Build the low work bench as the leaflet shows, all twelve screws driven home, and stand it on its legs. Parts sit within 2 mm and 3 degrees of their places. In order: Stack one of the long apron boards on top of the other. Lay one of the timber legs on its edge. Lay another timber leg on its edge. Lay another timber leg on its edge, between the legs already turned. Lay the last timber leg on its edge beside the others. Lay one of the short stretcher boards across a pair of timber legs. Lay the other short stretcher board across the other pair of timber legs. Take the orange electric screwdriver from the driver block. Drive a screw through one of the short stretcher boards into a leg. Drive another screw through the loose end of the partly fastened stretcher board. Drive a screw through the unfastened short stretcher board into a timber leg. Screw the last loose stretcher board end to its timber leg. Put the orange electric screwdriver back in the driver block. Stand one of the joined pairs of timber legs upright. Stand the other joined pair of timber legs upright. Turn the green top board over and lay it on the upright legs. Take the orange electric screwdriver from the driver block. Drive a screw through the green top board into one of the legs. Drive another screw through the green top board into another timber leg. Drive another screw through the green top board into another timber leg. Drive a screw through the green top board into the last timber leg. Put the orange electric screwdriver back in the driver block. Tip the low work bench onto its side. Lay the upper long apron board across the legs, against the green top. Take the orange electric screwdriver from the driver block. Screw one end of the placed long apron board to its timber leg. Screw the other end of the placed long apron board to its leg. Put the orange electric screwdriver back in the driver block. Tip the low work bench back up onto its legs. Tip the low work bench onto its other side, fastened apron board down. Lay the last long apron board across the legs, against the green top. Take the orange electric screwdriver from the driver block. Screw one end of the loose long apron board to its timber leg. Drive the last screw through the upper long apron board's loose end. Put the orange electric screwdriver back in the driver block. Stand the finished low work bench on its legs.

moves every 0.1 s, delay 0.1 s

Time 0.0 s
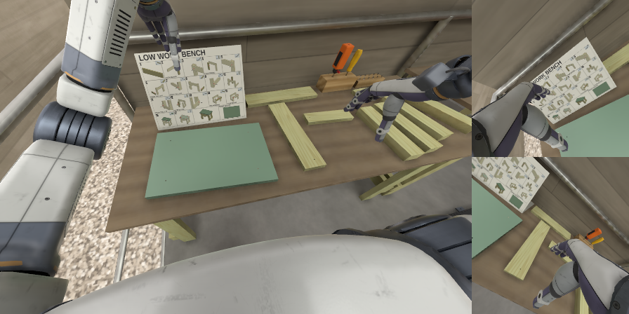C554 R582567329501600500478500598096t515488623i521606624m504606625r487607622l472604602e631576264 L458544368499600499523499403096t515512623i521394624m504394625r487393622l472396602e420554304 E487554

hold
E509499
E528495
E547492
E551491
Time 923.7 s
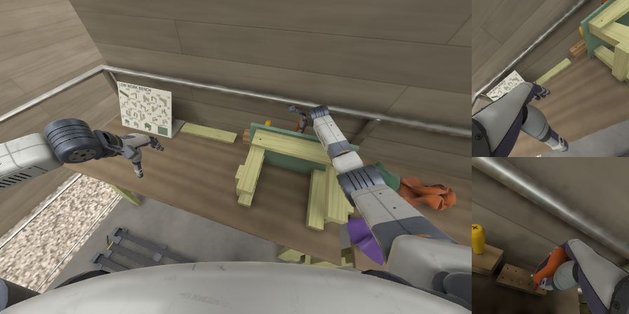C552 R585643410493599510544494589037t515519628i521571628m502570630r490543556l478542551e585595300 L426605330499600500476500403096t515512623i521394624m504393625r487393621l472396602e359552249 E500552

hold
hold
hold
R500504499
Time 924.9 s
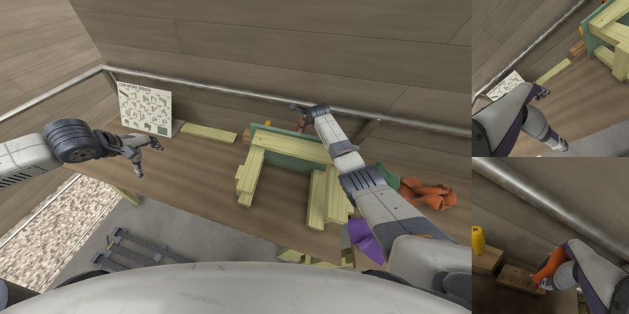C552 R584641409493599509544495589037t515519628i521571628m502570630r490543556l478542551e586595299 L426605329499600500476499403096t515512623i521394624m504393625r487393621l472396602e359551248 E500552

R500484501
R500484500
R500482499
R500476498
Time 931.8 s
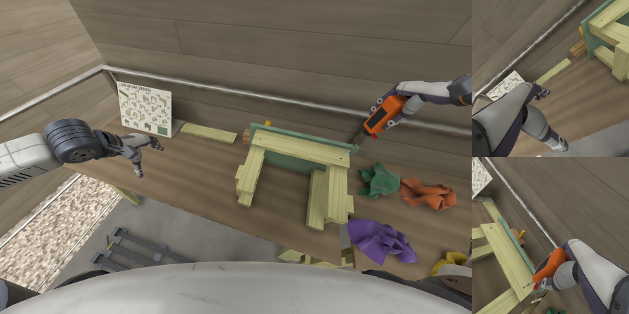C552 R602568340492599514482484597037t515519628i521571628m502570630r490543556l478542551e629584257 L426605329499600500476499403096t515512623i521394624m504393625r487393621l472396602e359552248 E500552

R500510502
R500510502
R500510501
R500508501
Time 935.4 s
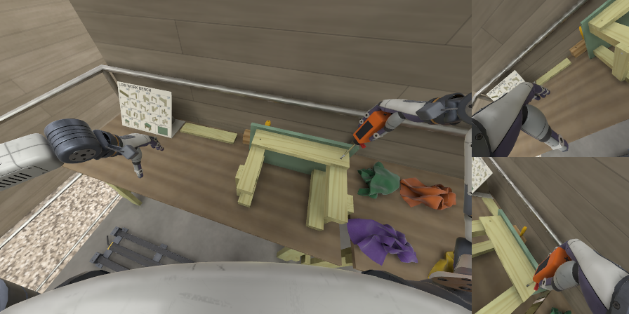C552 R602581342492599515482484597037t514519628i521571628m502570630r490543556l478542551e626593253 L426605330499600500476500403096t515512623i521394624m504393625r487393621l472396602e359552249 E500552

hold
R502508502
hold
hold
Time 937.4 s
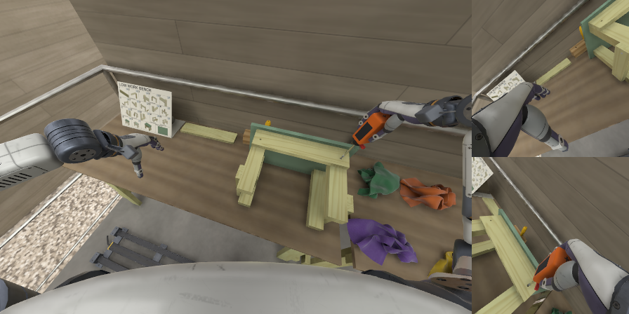C552 R603582342492598515482483597037t513519628i521571628m502571630r490543556l478542551e626594252 L426605330499600500476500403096t515512623i521394624m504393625r487393621l472396602e359552249 E500552

R502510504
hold
R502510503
R502511503
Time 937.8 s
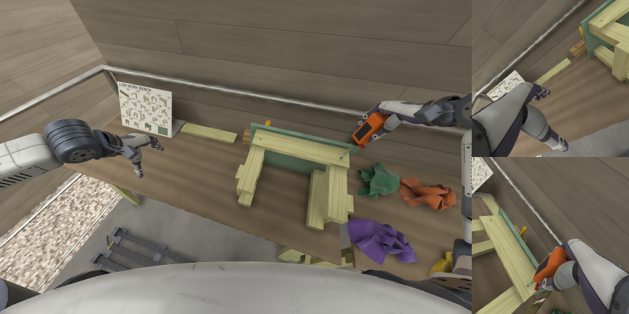C552 R603582343492598515482483597037t513519628i521571628m502571630r490543556l478542551e626594253 L426605330499600500476500403096t515512623i521394624m504393625r487393621l472396602e359552249 E500552

R502511502
hold
R501512502t502516499i499492499m500488498
Rt501515499i499491499
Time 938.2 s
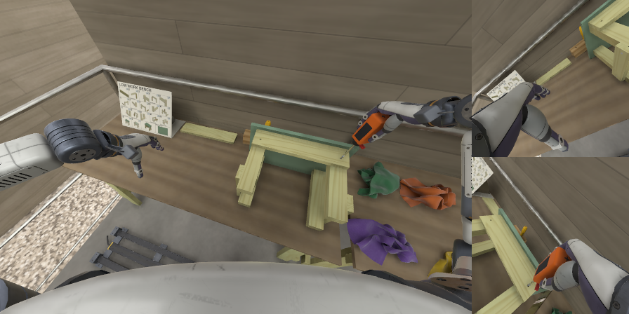C552 R603583342492598515482483597037t513519627i521571628m502571630r490543556l478542551e626594252 L426605330499600500476500403096t515512623i521394624m504393625r487393621l472396602e359552249 E500552

R502512502m500487498
Rm500487498
R503513503i499491499
hold
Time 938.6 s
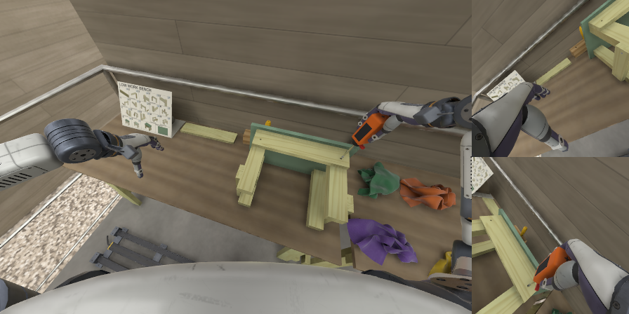C552 R603583342492598516482483597037t512518628i521570629m501570631r490543556l478542551e626594252 L426605330499600500476500403096t515512623i521394624m504393625r487393621l472396602e360552249 E500552

R503513503
R503514503
hold
hold
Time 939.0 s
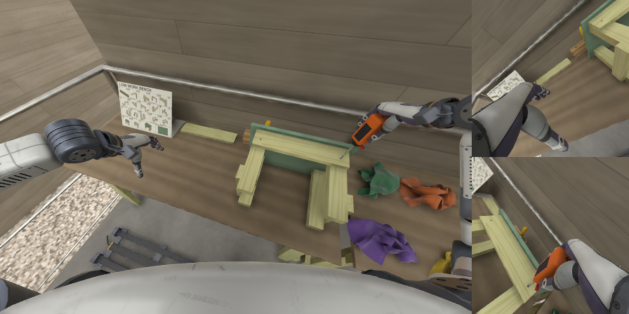C552 R603583343491598516482483597037t512518628i521570629m501570632r490543556l478542551e626594252 L426605330499600500476500403096t515512623i521394624m504393625r487393621l472396602e360552249 E500552

R503514503
hold
hold
R503514503
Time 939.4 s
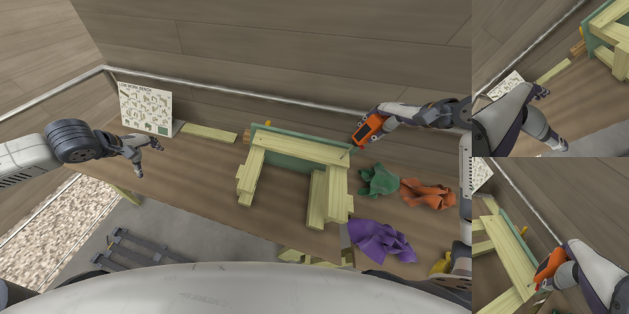C552 R603584343491598516481483597037t512518628i521570629m501570632r490543556l478542551e626594252 L426605330499600500476500403096t515512623i521394624m504393625r487393621l472396602e360552249 E500552

hold
hold
R503514503
hold
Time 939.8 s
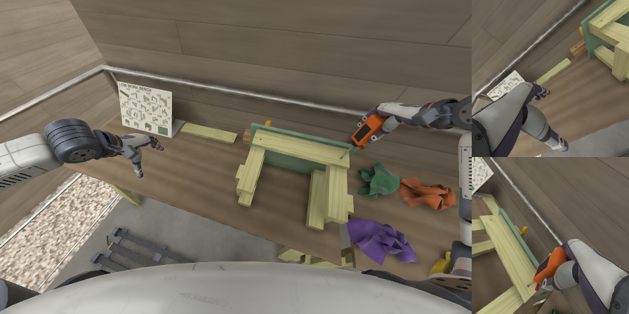C552 R603584343491598516481483597037t512518628i521570629m501570632r490543556l478542551e626595252 L426605330499600500476500403096t515512623i521394624m504393625r487393621l472396602e360552249 E500552

R503514503
hold
R503514503
hold
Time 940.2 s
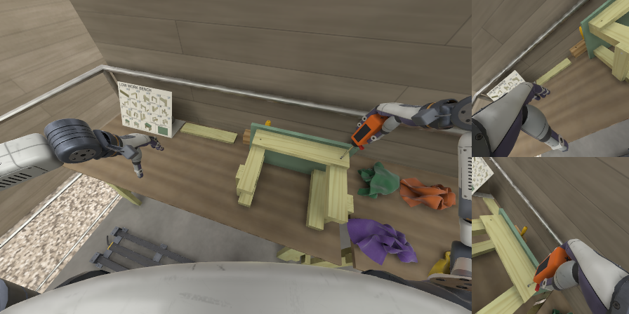C551 R603584343491598516481483597037t512518628i521570629m501570632r490543556l478542551e626595252 L426605330499600500476500403096t515512623i521394624m504393625r487393621l472396602e360552249 E500552

R503514503
hold
R503514503
hold
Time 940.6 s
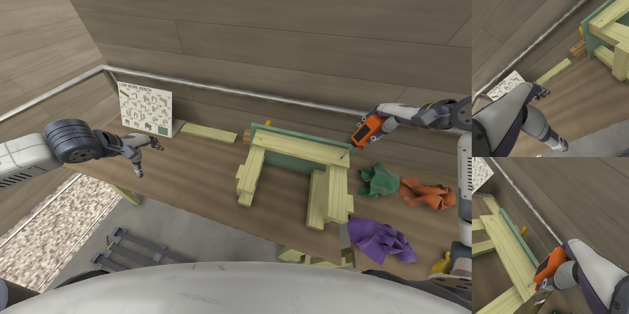C551 R603584343491598516481483597037t512518628i521570629m501570632r490543556l478542551e626595252 L426605330499600500476500403096t515512623i521394624m504393625r487393621l472396602e360552249 E500552

R503514503
hold
R503514503
hold
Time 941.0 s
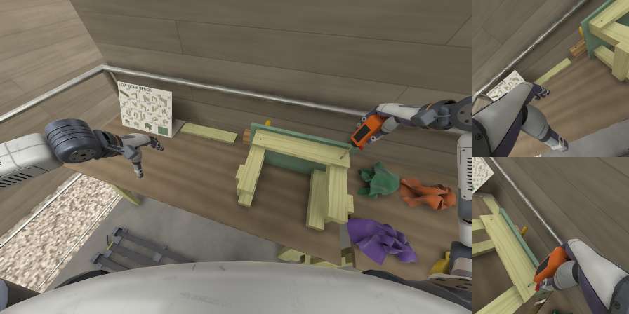C551 R603585343491598516481483597037t512518628i521570629m500570632r490543556l478542551e626595252 L426605330499600500476500403096t515512623i521394624m504393625r487393621l472396602e360552249 E500552

R503514503
hold
R503514503
hold
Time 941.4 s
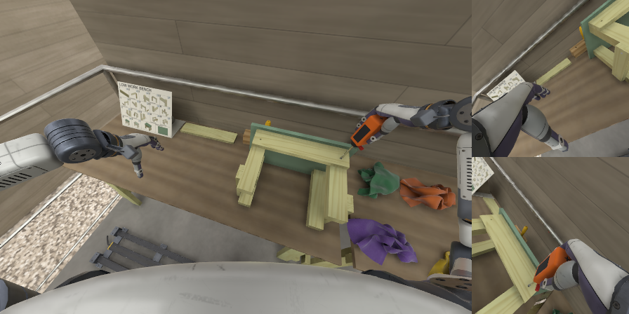C551 R603585343491598516481483597037t511518628i521570629m500571632r490543556l478542551e625595252 L426605330499600500476500403096t515512623i521394624m504393625r487393621l472396602e360552249 E500552

R503514503
hold
R504514503
hold
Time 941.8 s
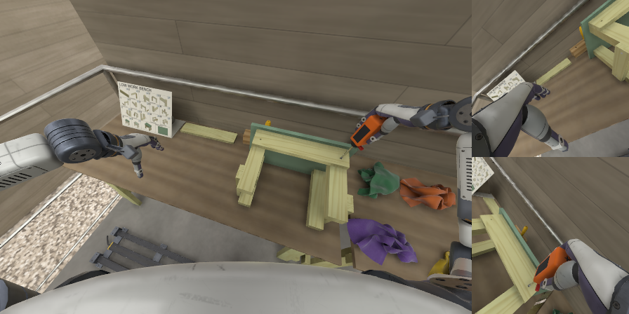C551 R603585343491598516481483597037t511518628i521570629m500571632r490543556l478542551e625595252 L426605330499600500476500403096t515512623i521394624m504393625r487393621l472396602e360552249 E500552

hold
R503514503
hold
R503515503
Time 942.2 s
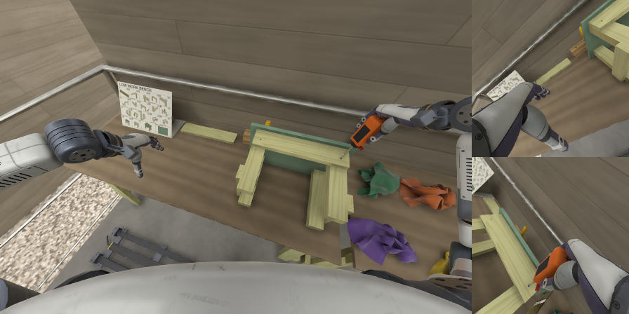C551 R603585343491598516481483597037t511518628i521570629m500571632r490543556l478542551e625595252 L426605330499600500476500403096t515512623i521394624m504393625r487393621l472396602e360552249 E500552

hold
hold
hold
R504515504
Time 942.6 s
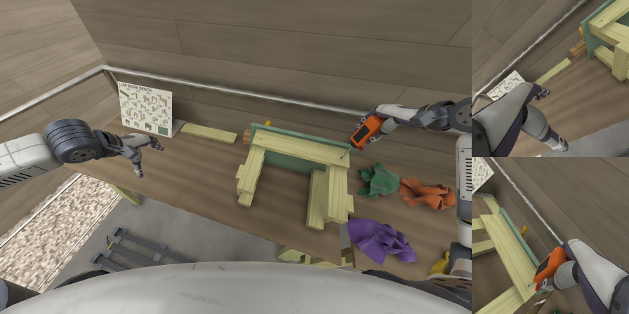C551 R603585343491598516481483597037t511518628i521570629m500571632r490543556l478542551e625595252 L426605330499600500476500403096t515512623i521394624m504393625r487393621l472396602e360552250 E500552

hold
hold
hold
R503515503
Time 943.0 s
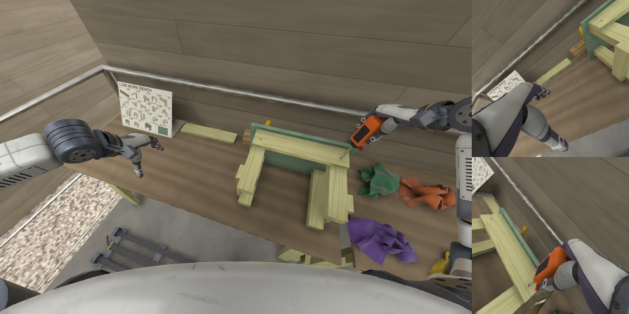C551 R603585343491598516481483597037t511518628i521570629m500571632r490543556l478542551e625595252 L426605330499600500476500403096t515512623i521394624m504393625r487393621l472396602e360552250 E500552

R503515503
R503516504
R503516504
hold
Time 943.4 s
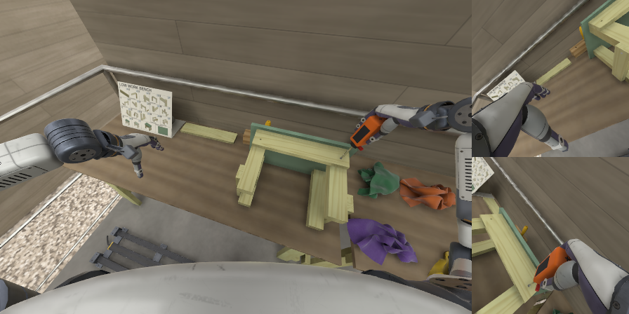C551 R603586343491598516481483597037t511518628i521570629m500571632r490543556l478542551e625595252 L426605330499600500476500403096t515512623i521394624m504393625r487393621l472396602e360552250 E500552

R503516503m501487498
R503517503
Rm500486498
R504517504
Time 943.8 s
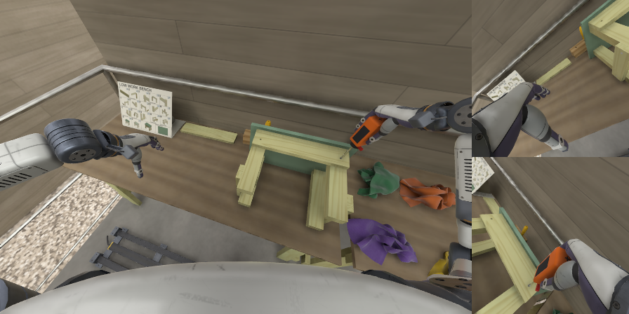C551 R603586343491598516481483597037t511518628i521570629m500571633r490543556l478542551e625596252 L426605330499600500476500403096t515512623i521394624m504393625r487393621l472396602e360552250 E500552

hold
R504516504
hold
hold
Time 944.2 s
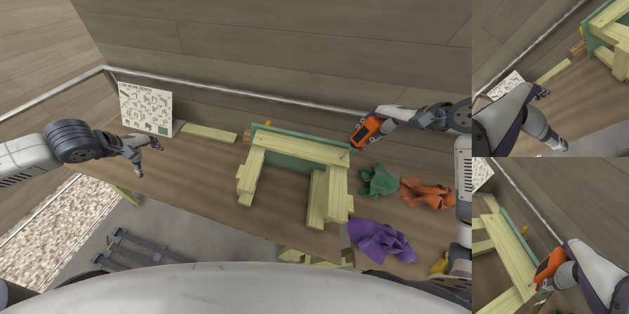C551 R603586343491598516481482597037t511518628i521570629m499571633r490543556l478542551e625596252 L426605330499600500476500403096t515512623i521394624m504393625r487393621l472396602e360552250 E500552

R504517503
hold
R503518503
hold
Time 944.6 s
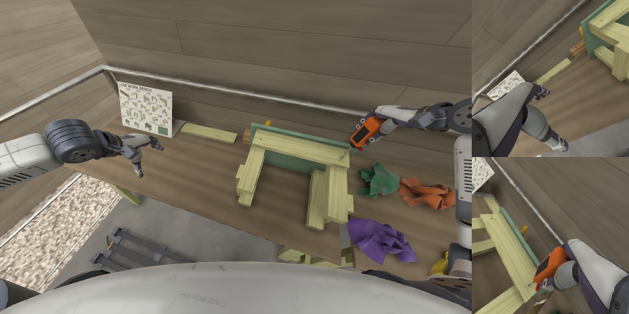C551 R603586343491598516481482597037t511518628i521570629m499571633r490543556l478542551e625596252 L426605330499600500476500403096t515512623i521394624m504393625r487393621l472396602e360552250 E500552

R504518504
R504519504
hold
hold
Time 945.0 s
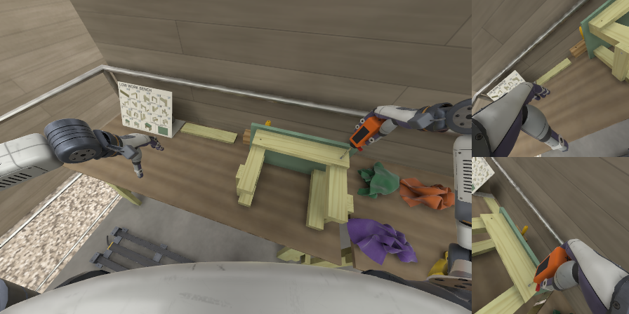C551 R603587343491598516481482596037t511518628i521570629m499571633r490543556l478542551e625596251 L426605330499600500476500403096t515512623i521394624m504393625r487393621l472396602e360552250 E500552

hold
hold
hold
hold
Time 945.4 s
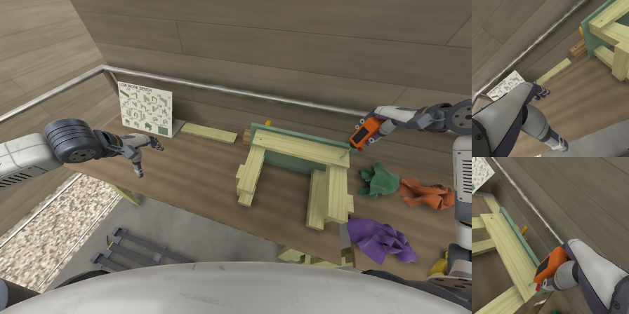C551 R603587343491598516481482596037t511518628i521570629m499571633r490543556l478542551e625596251 L426605330499600500476500403096t515512623i521394624m504393625r487393621l472396602e360552250 E500552

hold
hold
Rm501486498
hold
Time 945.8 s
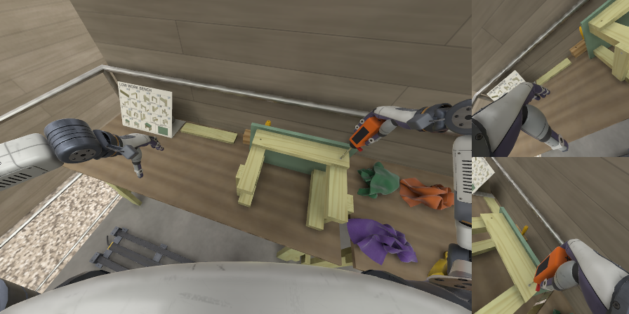C551 R603587343491598516481482596037t511518628i521570629m498571634r490543556l478542551e625596251 L426605330499600500476500403096t515512623i521394624m504393625r487393621l472396602e360552250 E500552

hold
hold
hold
hold
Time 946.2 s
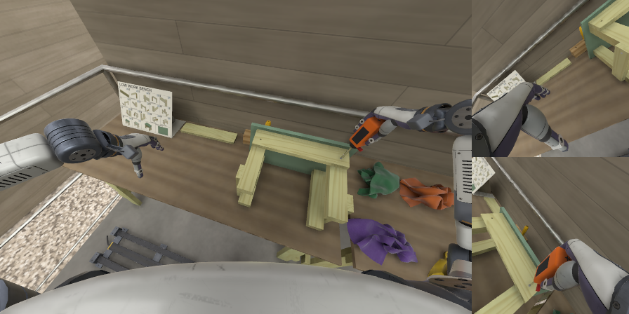C551 R603587343491598516480482596037t510518627i521570629m498571635r490543556l478542551e625596251 L426605330499600500476500403096t515512623i521394624m504393625r487393621l472396602e360552250 E500552

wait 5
R504516503
R504511503
R504506502
R503501502
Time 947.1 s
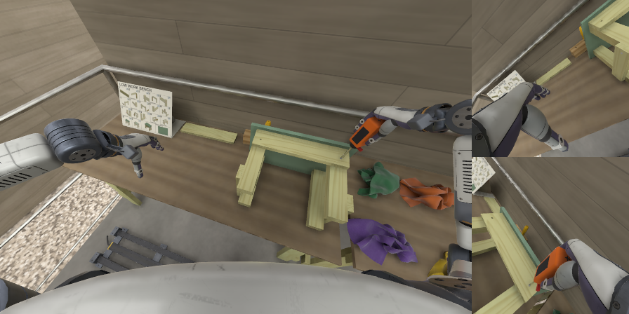C551 R603587343491598516480483597038t511518628i521570629m497572635r490543556l478542551e625596251 L426605330499600500476500403096t515512623i521394624m504393625r487393621l472396602e360552250 E500552

R502496501e500499504
R501493499
R500491498t500515499m502487498
R499486498
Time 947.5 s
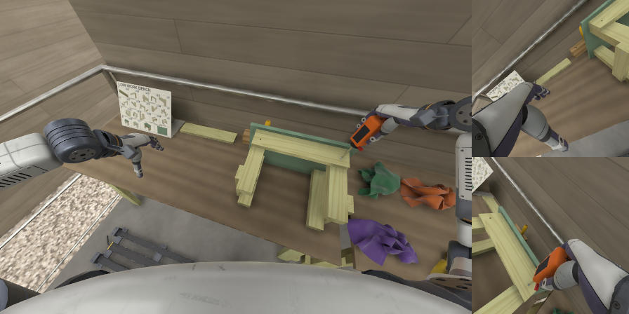C552 R603586342491599515482484597037t513518628i520570629m497571635r490543556l478542551e624595251 L426605329499600500476499403096t515512623i521394624m504393625r487393621l472396602e359551248 E500552

R497482500500501500500
R494478506500502501500m502488498
R491475513500504502500t500516499
R487478527500506501500
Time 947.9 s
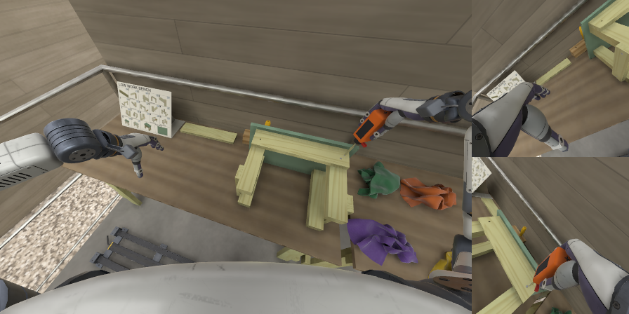C552 R602581343491599515483484597038t512517628i520570629m497570635r490543556l478542551e626592255 L426605330499600500476499403096t515512623i521394624m504393625r487393621l472396602e359551249 E500552

R483484540500507501500
R481492550499508501500e483491548
R479497554499508501500
R477500556499508501500
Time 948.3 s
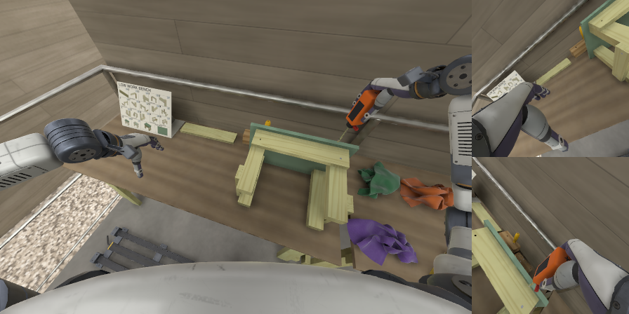C552 R597573355491598515491485598038t512517628i520570629m496569635r490543556l478542551e624585270 L426605330499600500476499403096t515512623i521394624m504393625r487393621l472396602e359551249 E500552

R477500555500509501500
R478503553500509501500
R479508550500509501500
R483519543500508501500
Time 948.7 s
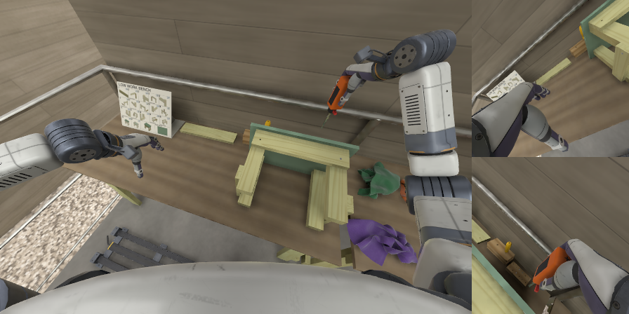C552 R587573380491599514505487599038t512517628i520569629m496569635r490543556l478542551e612582289 L426605329499600500476499403096t515512623i521394624m504393625r487393621l472396602e359552248 E500552

R486531537500508501500
R491545529499509501500
R494554523499509501500
R495559520499509500500
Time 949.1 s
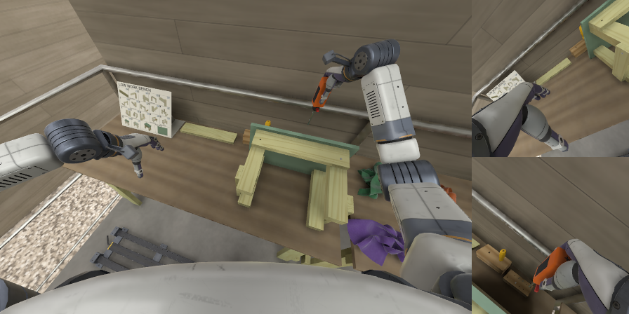C552 R582585395491599513517489598038t512517628i520569629m496569635r490543556l478542551e602584297 L426605329499600500476499403096t515512623i521394624m504393625r487393621l472396602e359552248 E500552

R495558518500509500500
R495557518499509501500
R495557517499508501500
R495556516499508500500
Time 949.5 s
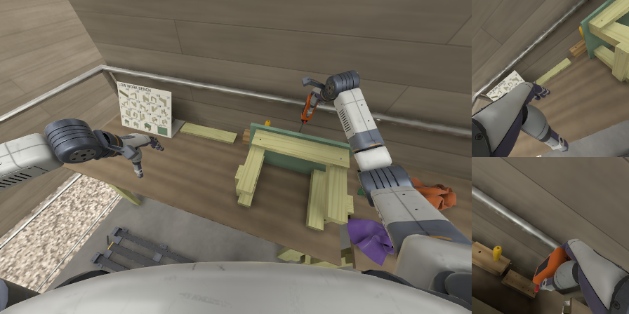C552 R580605402492599512528490596038t512517628i520569629m496569635r490543556l478542551e594591297 L426605329499600500476499403096t515512623i521394624m504393625r487393621l472396602e359552248 E500552

R494555514499508500500
R495546512500506500500
R495536509500504500500
R496523504
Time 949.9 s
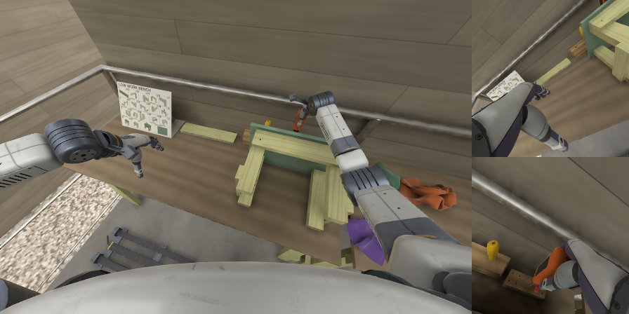C552 R578629410492599511539493592038t512517628i520569629m496569635r490543556l478542551e586594299 L426605329499600500476499403096t515512623i521394624m504393625r487393621l472396602e359552248 E500552

R497513500
R499505499
hold
hold
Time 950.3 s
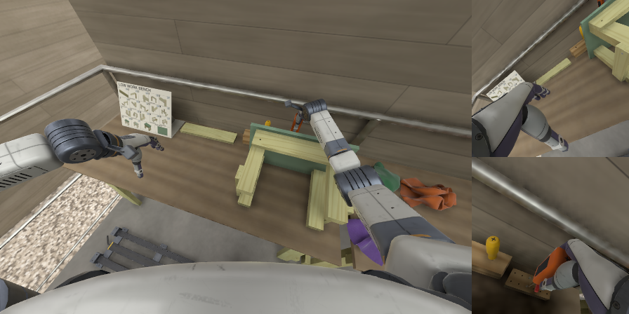C552 R577636411492599511540493591038t512517628i520569629m496569635r490543556l478542551e583595300 L426605329499600500476499403096t515512623i521394624m504393625r487393621l472396602e359552248 E500552

hold
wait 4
R500502501
R499506502
R499508503
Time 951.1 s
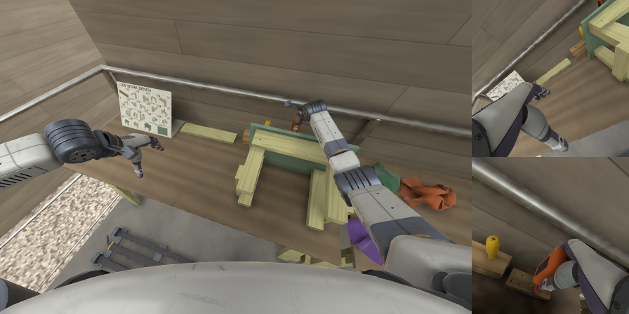C552 R577637411492599511540493591038t512517628i520569629m496569635r490543556l478542551e583595300 L426605329499600500476499403096t515512623i521394624m504393625r487393621l472396602e359552248 E500552

R499509502
R500508501
R500508500
R500507500
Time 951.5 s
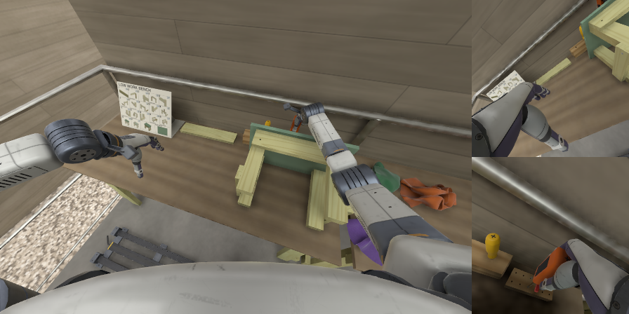C552 R577641412492599511540493591038t512517628i520569629m496569635r490543556l478542551e581595301 L426605329499600500476499403096t515512623i521394624m504393625r487393621l472396602e359552248 E500552

R499507500
R499506500
R500508499
R500509499
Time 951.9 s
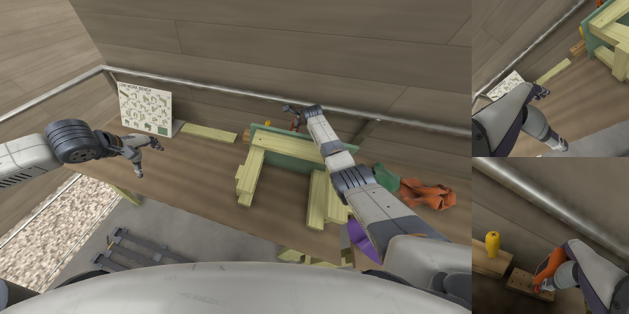C552 R577642413492599512540492591038t512517628i520569629m496569635r490543556l478542551e580596301 L426605330499600500476500403096t515512623i521394624m504393625r487393621l472396602e359552249 E500552

hold
hold
hold
hold
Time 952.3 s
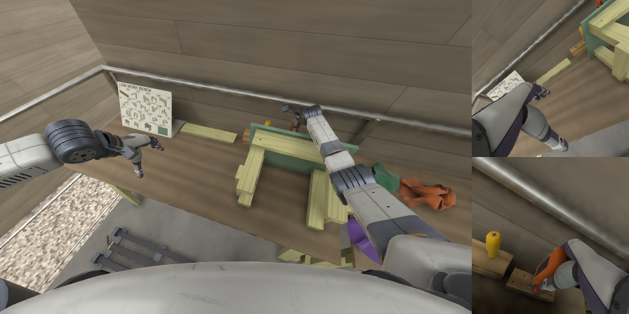C552 R577642413493599512540492591037t511517628i520569629m496569635r490543556l478542551e580596302 L426605330499600500476500403096t515512623i521394624m504393625r487393621l472396602e359552249 E500552

R501509499
hold
hold
hold
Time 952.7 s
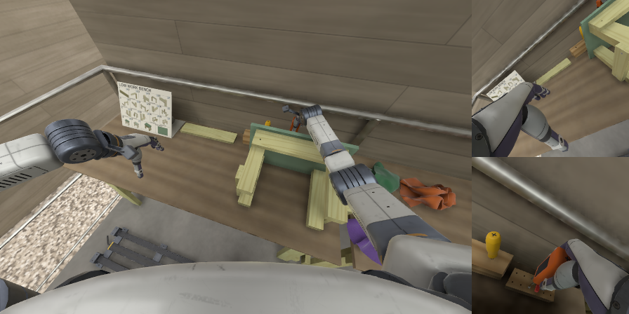C552 R577642413493599513540491591037t512517628i520569629m496569635r490543556l478542551e580596302 L426605330499600500476500403096t515512623i521394624m504393625r487393621l472396602e359552249 E500552

hold
hold
hold
R501507499
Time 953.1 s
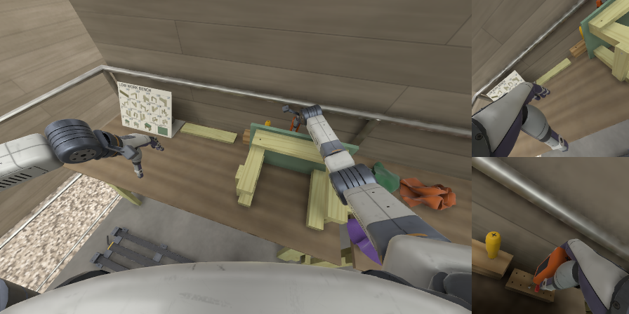C552 R577642413493599513540491591037t512517628i520569629m496569635r490543556l478542551e580596302 L426605330499600500476500403096t515512623i521394624m504393625r487393621l472396602e359552249 E500552

R501504499
R501502499
R501500499
R501497499
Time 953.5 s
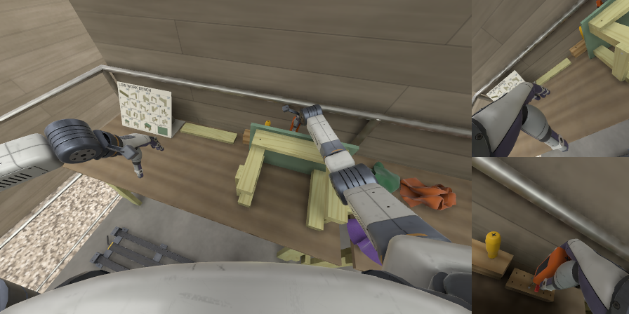C552 R577642413493599512540492591037t512517628i520569629m496569635r490543556l478542551e580596301 L426605330499600500476499403096t515512623i521394624m504393625r487393621l472396602e359552249 E500552

R500494499
R500491499
R500489499
R500487499
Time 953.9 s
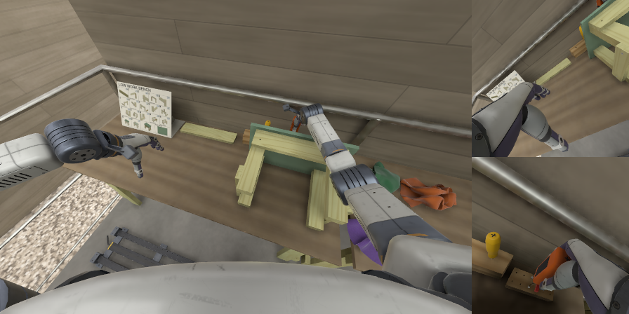C552 R577641412492599511540493591038t512517628i520569629m496569635r490543556l478542551e581596301 L426605329499600500476499403096t515512623i521394624m504393625r487393621l472396602e359552248 E500552

R500484500
R500482500
R499482499
R499477499e507494501
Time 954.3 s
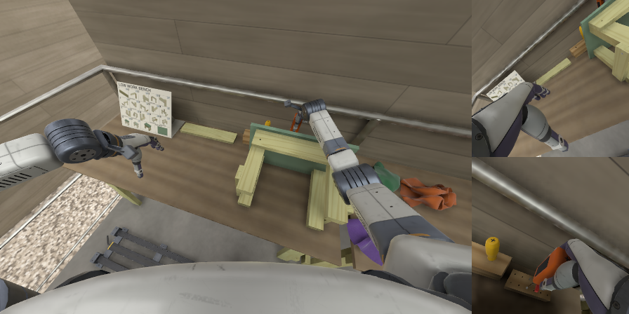C552 R577636412492599511540493591038t512517628i520569629m496569635r490543556l478542551e582595301 L426605329499600500476499403096t515512623i521394624m504393625r487393621l472396602e359552248 E500552

R500472499e508492503
R500469500e506491504
R498471501e503490505
R498481501500500501500
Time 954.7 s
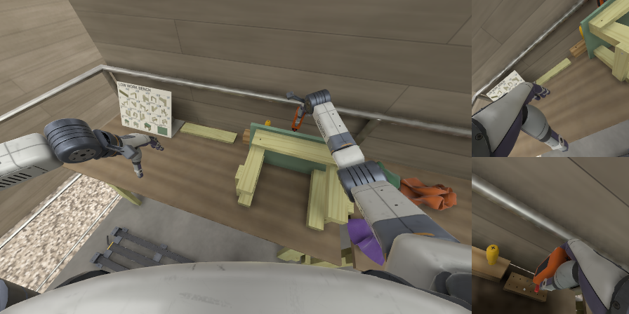C552 R577625412493599512540492591038t512517628i520569629m496569635r490543556l478542551e584592302 L426605329499600500476499403096t515512623i521394624m504393625r487393621l472396602e359551248 E500552

hold
hold
R501499500
hold
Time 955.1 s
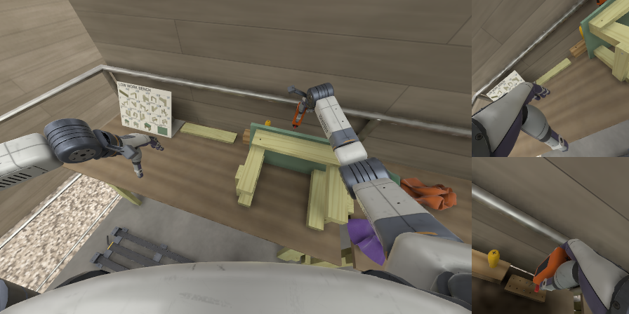C552 R576621412492599512540493591038t512517628i520569629m496569635r490543556l478542551e585590303 L426605329499600500476499403096t515512623i521394624m504393625r487393621l472396602e359551248 E500552

hold
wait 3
R501506500
R503513500
R503521499
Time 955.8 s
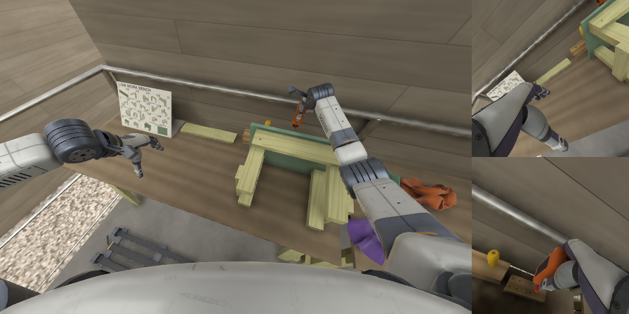C552 R577622412492599512540493591038t512517628i520569629m496569635r490543556l478542551e585590303 L426605329499600500476499403096t515512623i521394624m504393625r487393621l472396602e359552248 E500552

R503524499
R502527499
R501526500
R500522500
